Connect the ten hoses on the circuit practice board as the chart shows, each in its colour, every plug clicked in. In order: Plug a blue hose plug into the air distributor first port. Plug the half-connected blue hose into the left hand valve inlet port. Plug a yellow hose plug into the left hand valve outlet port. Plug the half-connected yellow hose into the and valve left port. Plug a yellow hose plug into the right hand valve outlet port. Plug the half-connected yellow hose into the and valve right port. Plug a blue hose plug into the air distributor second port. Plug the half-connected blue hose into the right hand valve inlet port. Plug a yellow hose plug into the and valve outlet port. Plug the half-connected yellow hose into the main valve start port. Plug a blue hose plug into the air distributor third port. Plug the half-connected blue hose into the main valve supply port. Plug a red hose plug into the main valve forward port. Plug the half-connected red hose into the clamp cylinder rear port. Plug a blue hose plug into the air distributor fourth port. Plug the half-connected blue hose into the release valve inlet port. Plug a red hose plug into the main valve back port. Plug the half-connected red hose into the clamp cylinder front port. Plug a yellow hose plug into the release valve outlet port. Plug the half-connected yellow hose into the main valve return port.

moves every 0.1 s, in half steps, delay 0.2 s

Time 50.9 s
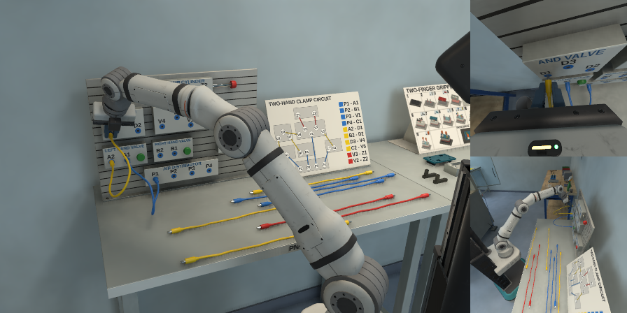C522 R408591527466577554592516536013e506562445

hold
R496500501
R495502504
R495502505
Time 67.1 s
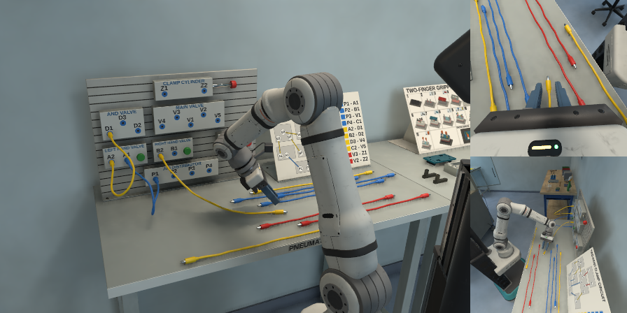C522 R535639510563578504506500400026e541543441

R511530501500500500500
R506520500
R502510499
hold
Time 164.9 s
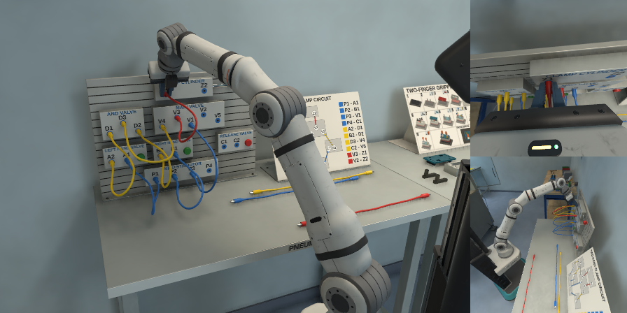C522 R449564546476575562593500537017e525551447

R501496498500498500500
R512486490498496501500
R528478482498490499500
R555492482495476497500
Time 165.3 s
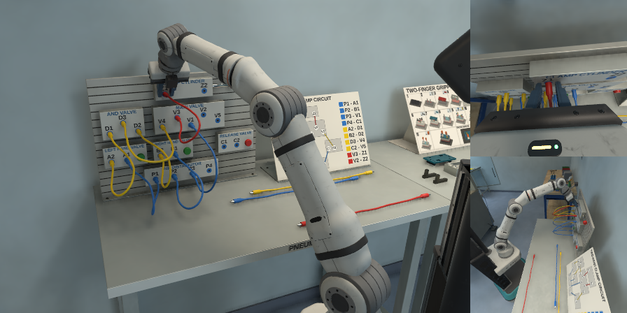C522 R449564546475575562593500538027e525551447

R580516490490460494500
R599546497488448493500
R604568500489442491500
R596584496491440490500
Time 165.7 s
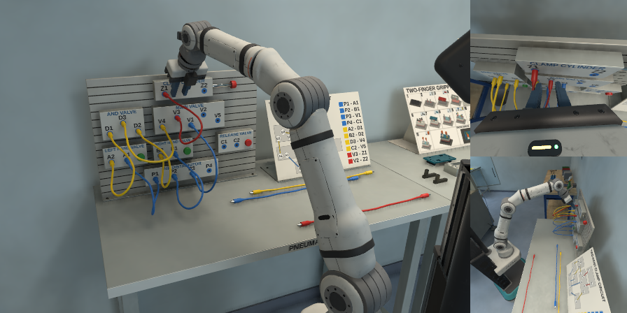C522 R462564543465578552583500556027e535545443

R586592488493440490500
R578602480495440489500
R571606474495440489500
R569608472495440491500
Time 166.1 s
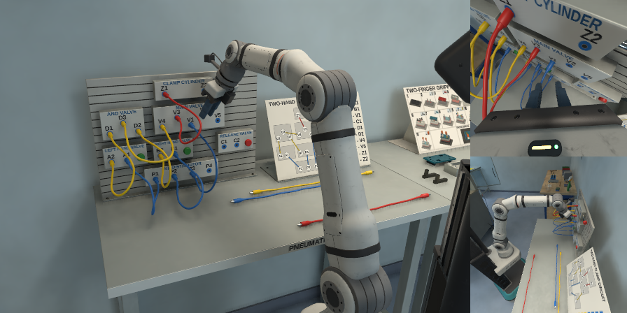C522 R482583541453583529551499586027e548541440

R565610473497440490500
R562606476500444492500
R557600480500446492500
R551588483498452494500
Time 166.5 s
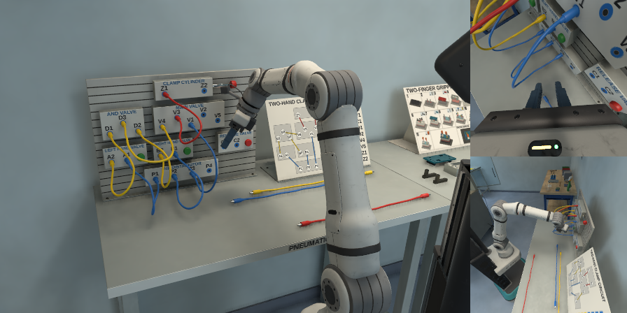C522 R496606536451587505510499599027e552542443

R544574486499458496500
R534560488501466496500
R528548488501472496500
R519536493499480498500
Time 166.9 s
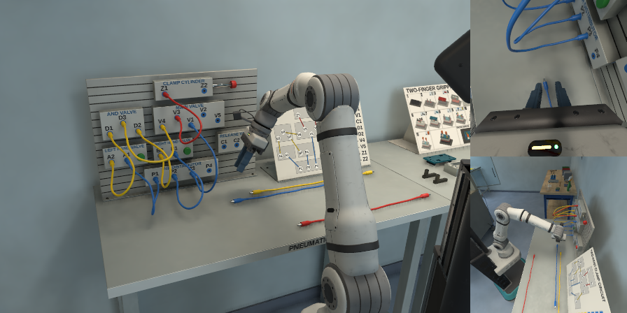C522 R507623532455588489477500597027e553545451

R513524494499488498500
R505514496
R501504498500498500500
hold
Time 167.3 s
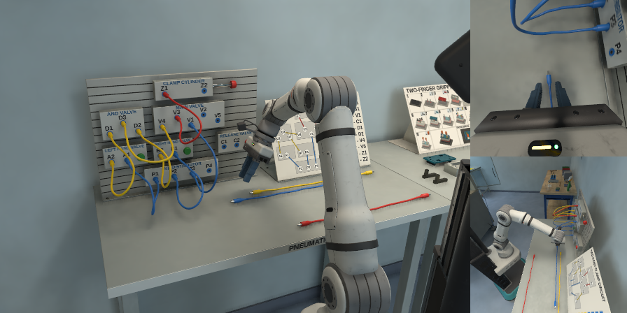C522 R510631530458589483464501593027e554547455

hold
R496514501498500507500
R492528500494500516500
R489538499492500523500
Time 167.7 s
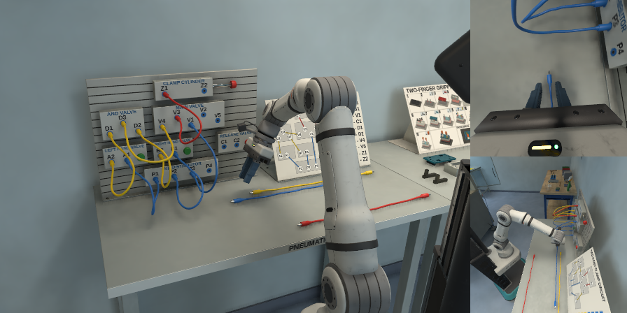C522 R510631530457589483464500593027e554547455

R488538495491500526500
R486540496491498521500
R487544497496498514500
R489540497498500507500
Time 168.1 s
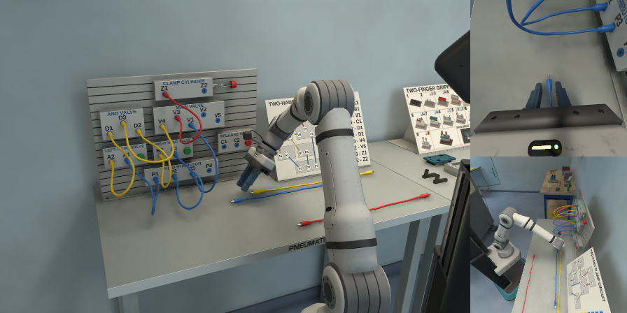C522 R508639530444580478464500593027e555550460

R493532496
R495522495
R495516497
hold
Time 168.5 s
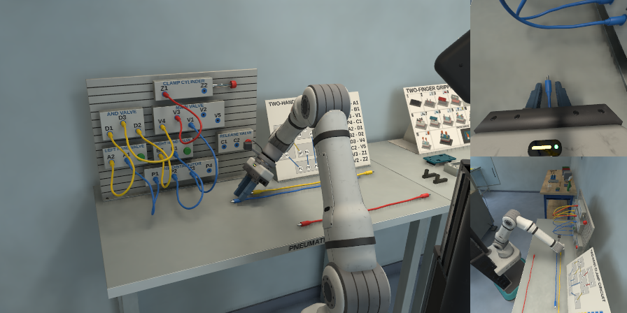C522 R506647529440576476463500593027e554553465

hold
R500498500500500500473
hold
R500500500
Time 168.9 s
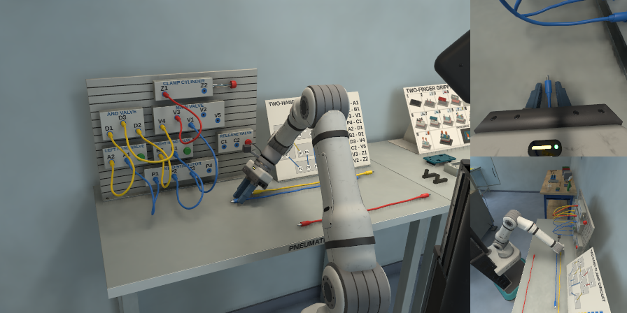C522 R505648529440577476463500593023e554553465

hold
hold
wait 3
R498482501498504499500
R496464501498512499500
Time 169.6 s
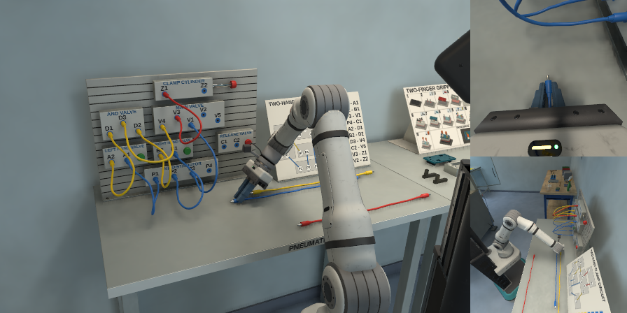C522 R505648529440577476463500593012e554553465

R491462507493524498500
R488470510489534499500
R485478513487544499500
R483482513485550500500
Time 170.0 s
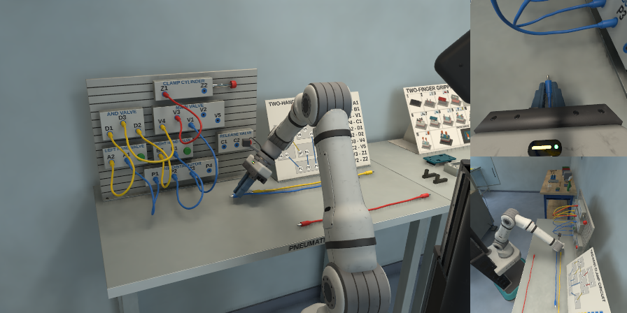C522 R504642529439577480472503596012e554551462

R483488515485554500500
R482492516485554500500
R482492516484554502500
R482492518485554504500
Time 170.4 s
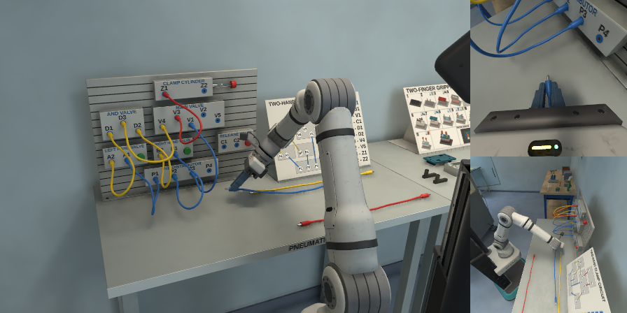C522 R501639533435575494507513599012e554548457

R483494519487554506500
R482494518488554508500
R483492519488554510500
R483492519488554510500
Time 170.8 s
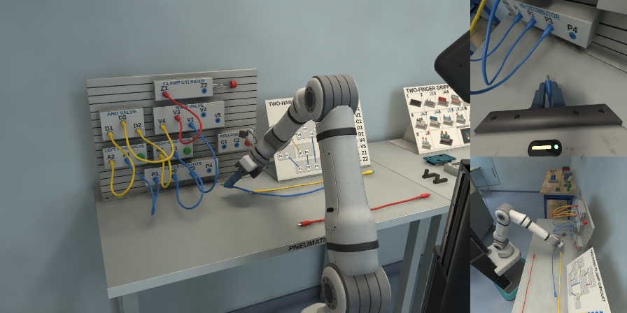C522 R496637537434574515548526584012e553545450

R482490516490550509500
R480490512492546508500
R482494509492540508500
R482494509494534510500
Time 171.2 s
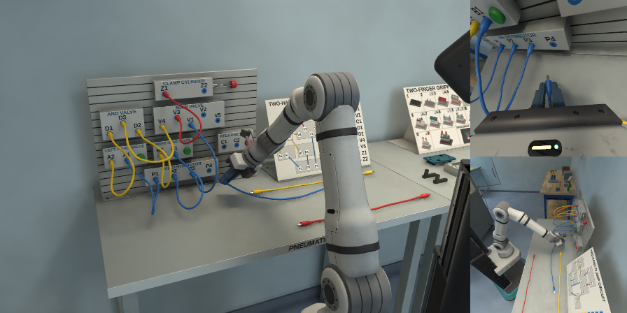C522 R493636540437571531571535561012e552543447

R483496515496528507500
R483498519497522505500
R485500521499514502500
R489502520501508502500
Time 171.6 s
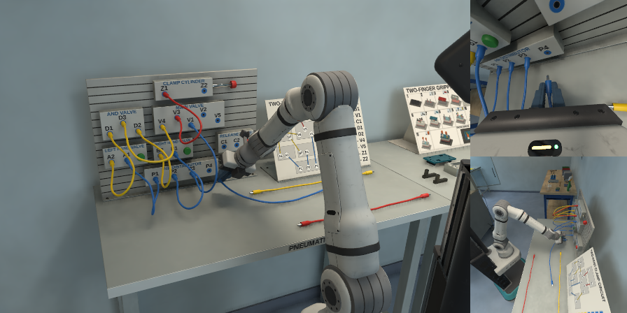C522 R489635543443569544582542540012e550542444

hold
R499502504
R500500500
hold
